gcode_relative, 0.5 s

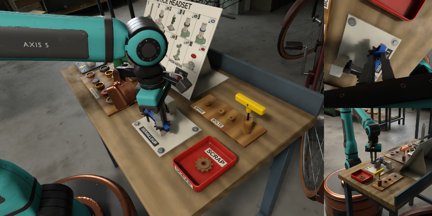R 477 18 881, 0 0 -100, -51 -86 0, 14. Camera 444 -429 1291, 7 77 -64, 96 -22 -15

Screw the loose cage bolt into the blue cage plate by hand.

G91 G1 X0.6 Y-0.2 Z0.0 A0.1 B0.0 C-21.3 S0.0
